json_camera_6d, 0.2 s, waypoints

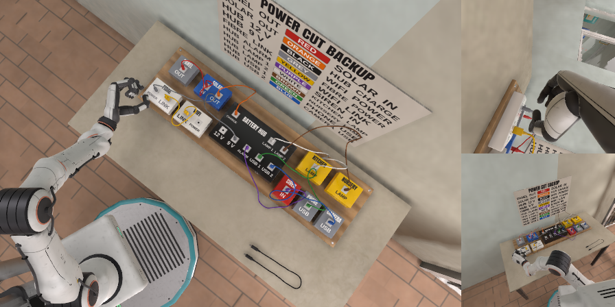R -325 -242 1235, 82 -39 42, -46 -88 10, 8, tips 25 45 155, 25 88 157, 9 62 105, -14 57 94, -30 55 85. Base. Camera 1277, 0 -15 -99
{"arm": {"position": [-0.325, -0.242, 1.235], "rotation": [-0.329, 0.276, 0.903, -0.464, -0.880, 0.100], "gripper": 0.008, "thumb": [0.025, 0.045, 0.155], "index": [0.025, 0.088, 0.157], "middle": [0.009, 0.062, 0.105], "ring": [-0.014, 0.057, 0.094], "little": [-0.030, 0.055, 0.085]}, "base": [0.000, 0.000, 0.000]}

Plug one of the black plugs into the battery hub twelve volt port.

{"arm": {"position": [-0.329, -0.234, 1.212], "rotation": [-0.350, 0.256, 0.901, -0.482, -0.874, 0.060], "gripper": 0.008, "thumb": [0.025, 0.046, 0.155], "index": [0.025, 0.088, 0.156], "middle": [0.009, 0.062, 0.105], "ring": [-0.014, 0.057, 0.093], "little": [-0.030, 0.056, 0.084]}, "base": [0.000, 0.000, 0.000]}
